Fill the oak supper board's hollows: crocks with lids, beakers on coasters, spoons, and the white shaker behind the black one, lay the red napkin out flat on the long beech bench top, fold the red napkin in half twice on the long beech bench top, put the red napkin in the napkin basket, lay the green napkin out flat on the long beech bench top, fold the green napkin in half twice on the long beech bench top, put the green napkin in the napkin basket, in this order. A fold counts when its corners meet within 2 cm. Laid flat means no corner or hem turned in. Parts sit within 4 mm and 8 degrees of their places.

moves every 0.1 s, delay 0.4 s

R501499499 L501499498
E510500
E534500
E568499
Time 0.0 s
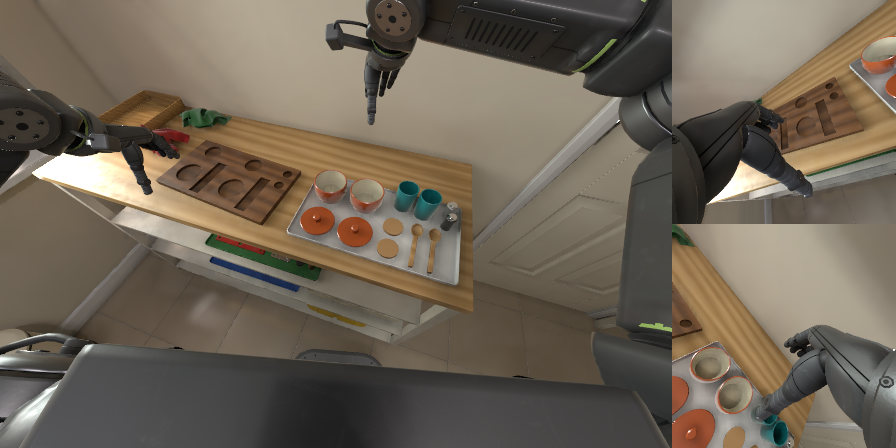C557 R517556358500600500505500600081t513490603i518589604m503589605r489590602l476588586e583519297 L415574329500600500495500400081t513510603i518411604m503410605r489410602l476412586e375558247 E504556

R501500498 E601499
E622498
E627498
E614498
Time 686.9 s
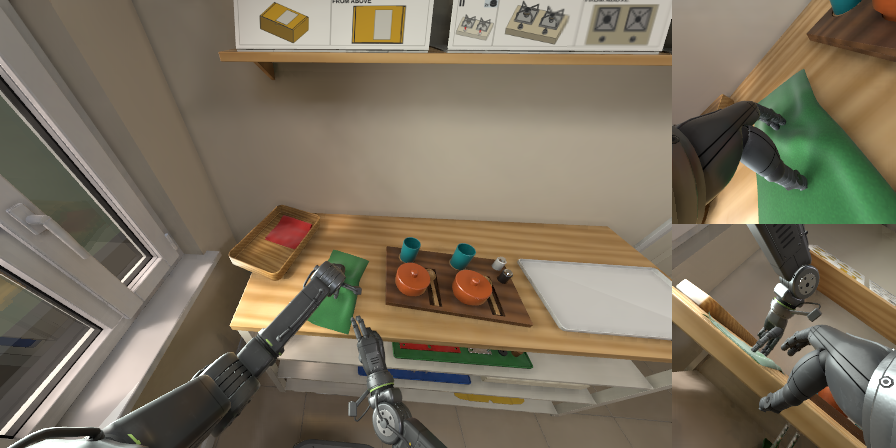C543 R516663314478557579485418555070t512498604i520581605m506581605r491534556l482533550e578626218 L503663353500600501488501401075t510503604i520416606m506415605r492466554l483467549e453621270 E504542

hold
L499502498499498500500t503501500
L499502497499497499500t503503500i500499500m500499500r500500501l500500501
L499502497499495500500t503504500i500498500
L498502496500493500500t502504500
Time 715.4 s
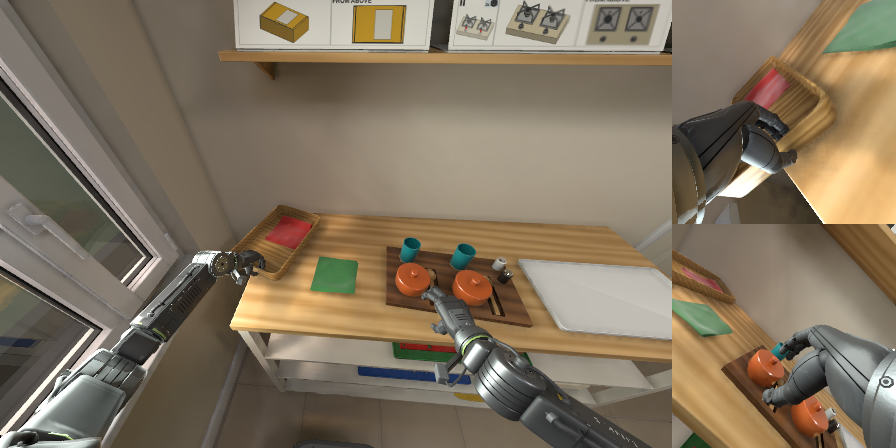C543 R558626312494588546489453588053t512507605i520572605m505572605r491534555l482533550e620595222 L432660364504599510459510409010t513471603i519449604m505448604r492466554l482467549e407607267 E504542

Lt502485493i499508497m499506497r500500498l501499498
Lt502484493i499510497m499507497r500500498
Lt502483493m500508497r500500498l500500498
Li499510496r500500498l500500498
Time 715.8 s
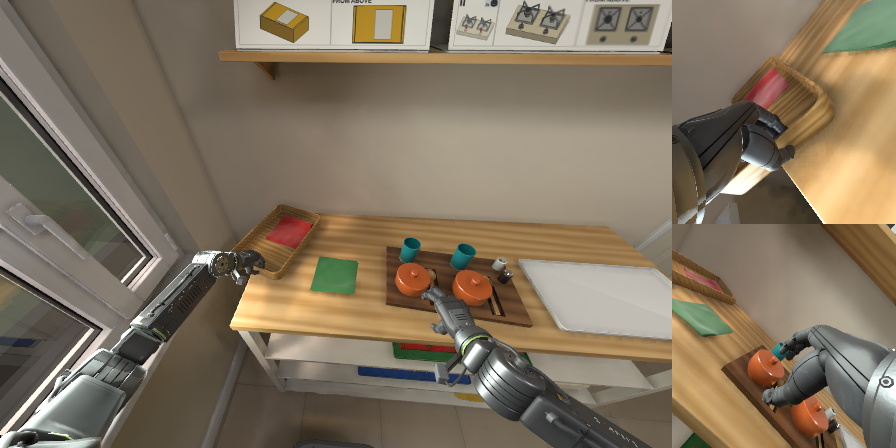C543 R558626312494588546489453588053t512507605i520572605m505572605r491534555l482533550e620595222 L432660364504599510459510409000t514465602i519453604m505453603r492466552l483466546e407607267 E504542

Lt502482492i498511496m500509497r500500498
Lt502481491i498512495r500499498
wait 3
L502500498500499500500m499509495r500499499l500499499
L504501498
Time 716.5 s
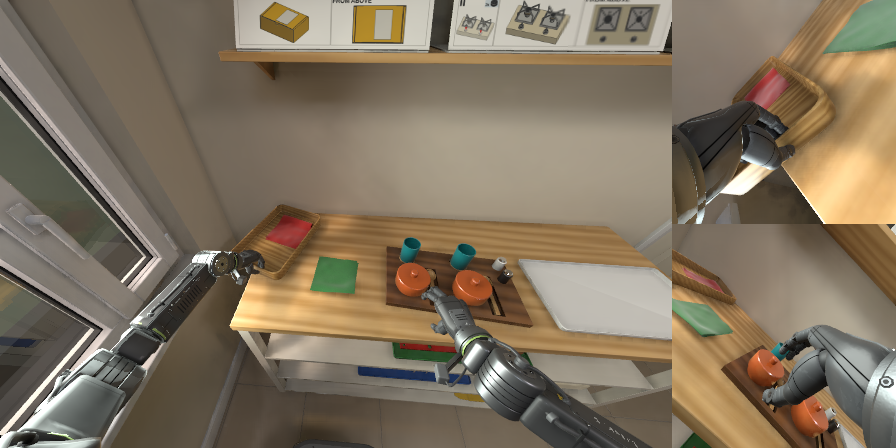C543 R558626312494588546489453588053t512507605i520572605m505572605r491534555l482533550e620595222 L432659364504599510459511409000t514466602i520454604m505454604r492466548l482466544e407607267 E504542

L508501497500497500500
L510501497500496500500
L513501498500495500500
L516501498499494500500
L518501498499494500500
L519501498500493500500
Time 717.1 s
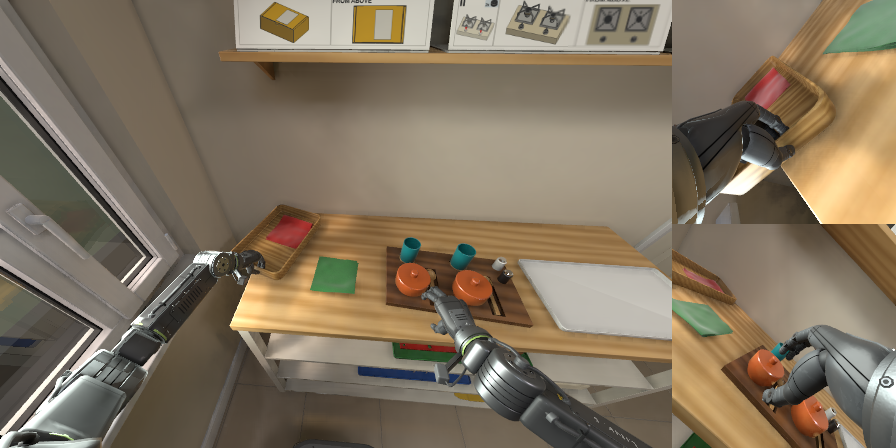C543 R558626312494588546489453588053t512507605i520572605m505572605r491534555l482533550e621595222 L433660363504599510461511409000t513466602i520454604m504454604r492465548l482465543e408608266 E504542

L521501499500492500500
L521501499500492500500
L523501500500492500500
L523500500500491500500
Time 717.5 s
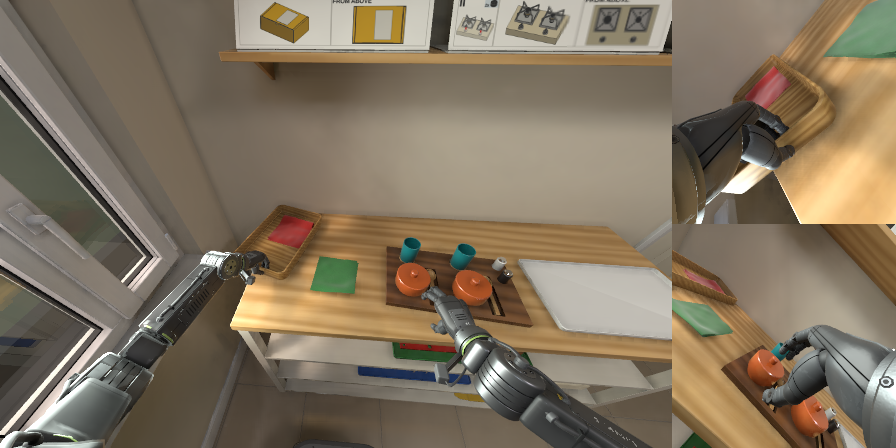C543 R558626313494588546489453588053t512507605i520572605m505572605r491534555l482533550e620595222 L438660363503599509467510406000t513466602i520454604m503454604r492465548l482465543e411610266 E504542

L523500501500491500500
L523500502500491500500
L522500503500492500500
L522500503500492500500
